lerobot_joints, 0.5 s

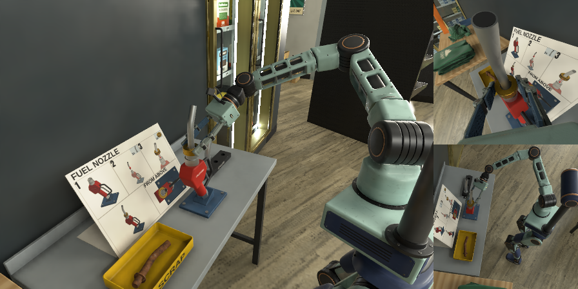R joints 44 64 74 104 -10 36 105, 525 265 282, 2 81 -58, 100 -2 1, 53. Torso joints 379. Camera -152 719 720, 68 -56 -47, -63 -77 0
{"j1.pos": 43.8, "j2.pos": 63.9, "j3.pos": 73.6, "j4.pos": 103.5, "j5.pos": -9.8, "j6.pos": 35.8, "j7.pos": 104.5, "grip.pos": 39, "t1.pos": 379.4}

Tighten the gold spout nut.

{"j1.pos": 37.0, "j2.pos": 36.6, "j3.pos": 65.7, "j4.pos": 133.3, "j5.pos": 14.2, "j6.pos": -21.2, "j7.pos": 129.1, "grip.pos": 29, "t1.pos": 379.2}
